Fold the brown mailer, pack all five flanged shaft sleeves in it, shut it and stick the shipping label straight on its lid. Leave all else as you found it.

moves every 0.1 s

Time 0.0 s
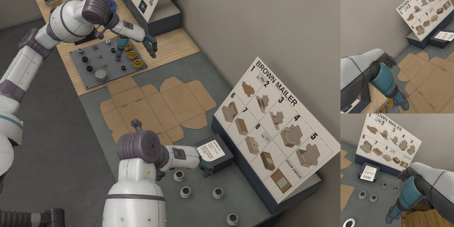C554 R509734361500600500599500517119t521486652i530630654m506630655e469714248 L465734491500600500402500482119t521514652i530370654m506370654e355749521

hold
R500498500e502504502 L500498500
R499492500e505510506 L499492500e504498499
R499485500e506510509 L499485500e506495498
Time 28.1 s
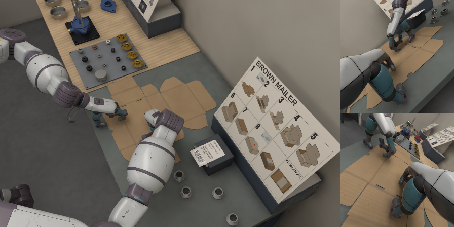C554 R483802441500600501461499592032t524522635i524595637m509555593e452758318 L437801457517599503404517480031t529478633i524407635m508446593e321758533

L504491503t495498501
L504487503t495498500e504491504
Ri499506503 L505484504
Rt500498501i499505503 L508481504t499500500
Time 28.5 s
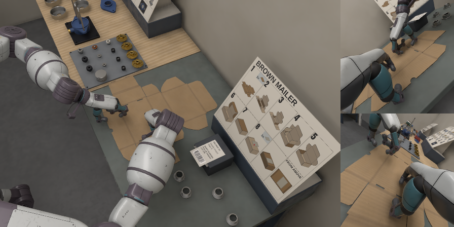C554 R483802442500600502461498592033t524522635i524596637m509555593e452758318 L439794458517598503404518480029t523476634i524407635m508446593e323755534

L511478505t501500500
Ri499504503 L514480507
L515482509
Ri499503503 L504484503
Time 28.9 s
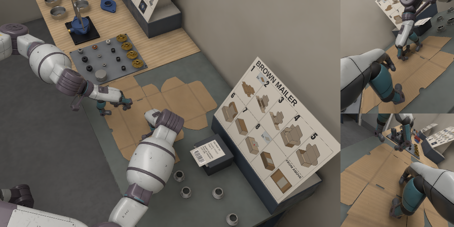C554 R483802442500600502461498592033t524522635i524596637m509555593e452758318 L444785461517598503404517479029t524476634i524407635m508446593e327752534

Rt500499501 L492487496e499492504
L484504491
Ri499503502 L482524490
L485536492
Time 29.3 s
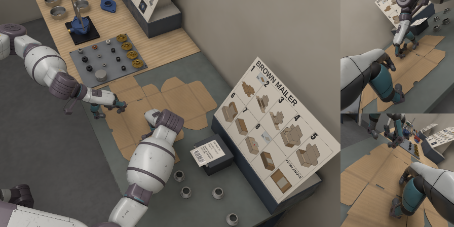C554 R483802442500600502461498592033t524522635i524596637m509555593e452758318 L437789457517598503404518479029t524476634i524407635m508446593e324752535

Rt500500501i500502502 L490537495e487514496
Ri500501502 L498529499
L506518503
Rt499500500 L515508507
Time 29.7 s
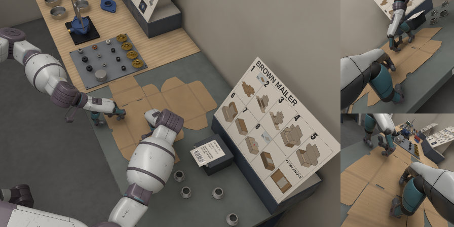C554 R483802442500600501461499592033t524522635i524596637m509555593e452758318 L436800457517598504404517480029t524476634i524407635m508446593e321757533

Ri500500502 L521499511
L521486511
Ri499500501 L519477511e512486504
Rt501501500i500500501 L521476512e514485504
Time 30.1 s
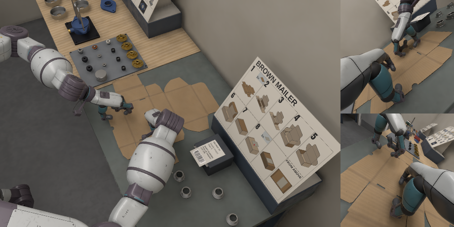C554 R483802442500600502461498592032t523522635i524595637m509555593e452758318 L445793461517598503404518480030t525476634i524407635m508446593e326754533

L526479515e515488502
L530488516e516492499
Ri500499502 L531496516e515496498
L526504514e511500497
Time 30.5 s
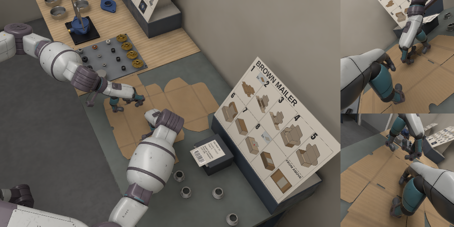C554 R483802442500600502461498592031t524523635i524595636m509555593e452758318 L457789467517599503404517480029t525476634i524407635m508446593e333750533

L520507511e508502497
Ri500499502 L514508507
R500510498 L509505505500501500500
Ri500499502 L506486505500505501500
